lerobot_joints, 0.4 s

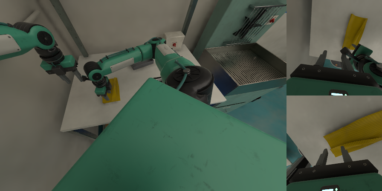R joints 65 50 -77 122 73 -93 36, 468 -208 58, -1 -1 -100, 56 -83 0, 45. L joints 114 -4 -113 78 120 -73 31, 564 -135 216, 0 0 -100, -67 -74 0, 50. Torso joints 658. Camera 94 -60 584, 30 -44 -85, -83 -56 0
{"right_j1.pos": 65.4, "right_j2.pos": 50.2, "right_j3.pos": -77.5, "right_j4.pos": 121.8, "right_j5.pos": 73.4, "right_j6.pos": -93.1, "right_j7.pos": 35.7, "right_grip.pos": 41, "left_j1.pos": 114.5, "left_j2.pos": -4.2, "left_j3.pos": -113.1, "left_j4.pos": 78.2, "left_j5.pos": 120.0, "left_j6.pos": -72.9, "left_j7.pos": 30.7, "left_grip.pos": 45, "t1.pos": 657.9}

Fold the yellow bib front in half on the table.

{"right_j1.pos": 65.3, "right_j2.pos": 50.5, "right_j3.pos": -76.6, "right_j4.pos": 119.8, "right_j5.pos": 73.6, "right_j6.pos": -93.1, "right_j7.pos": 49.6, "right_grip.pos": 32, "left_j1.pos": 114.5, "left_j2.pos": -4.2, "left_j3.pos": -113.1, "left_j4.pos": 78.1, "left_j5.pos": 120.1, "left_j6.pos": -73.0, "left_j7.pos": 30.7, "left_grip.pos": 45, "t1.pos": 657.1}
